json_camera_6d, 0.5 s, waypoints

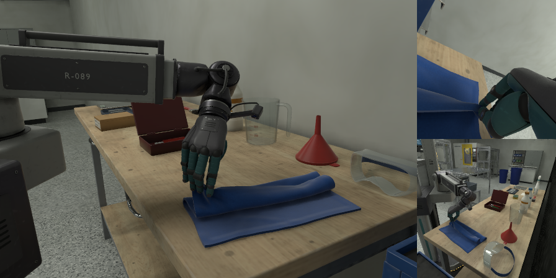R -1 92 606, -13 98 17, -16 15 -98, 0, tips 17 48 118, 21 62 123, 1 53 121, -13 51 120, -28 53 107. Camera 311, -4 -96 -27
{"arm": {"position": [-0.001, 0.092, 0.606], "rotation": [0.979, 0.152, -0.133, -0.156, 0.154, -0.976], "gripper": 0.000, "thumb": [0.017, 0.048, 0.118], "index": [0.021, 0.062, 0.123], "middle": [0.001, 0.053, 0.121], "ring": [-0.013, 0.051, 0.120], "little": [-0.028, 0.053, 0.107]}}

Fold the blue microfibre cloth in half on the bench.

{"arm": {"position": [0.003, 0.076, 0.586], "rotation": [0.980, 0.197, -0.016, -0.073, 0.283, -0.956], "gripper": 0.000, "thumb": [0.022, 0.078, 0.095], "index": [0.020, 0.033, 0.111], "middle": [0.004, 0.043, 0.116], "ring": [-0.013, 0.052, 0.120], "little": [-0.028, 0.054, 0.107]}}
